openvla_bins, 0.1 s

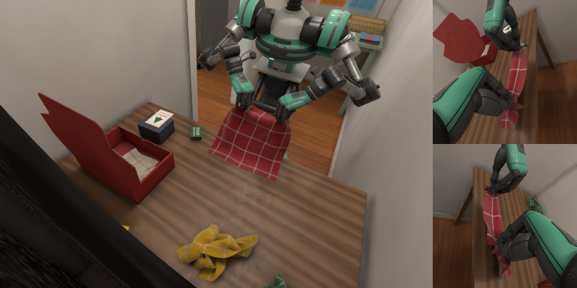R 118 -156 892, 0 77 64, 50 55 -67, 0, tips 13 35 125, 21 49 125, 4 52 126, -12 47 121, -28 49 109. L 252 -97 837, -13 71 69, 99 11 8, 0, tips 14 -36 125, 21 -49 125, 4 -48 125, -13 -47 121, -28 -49 109. Base. Camera 694, 4 -71 -70

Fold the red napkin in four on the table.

130 120 128 128 128 128 0 128 128 128 128 128 128 128 128 128 128 128 128 128 128 128 131 120 129 128 125 128 2 128 128 128 128 128 128 128 128 128 128 128 128 128 128 128 128 128 128
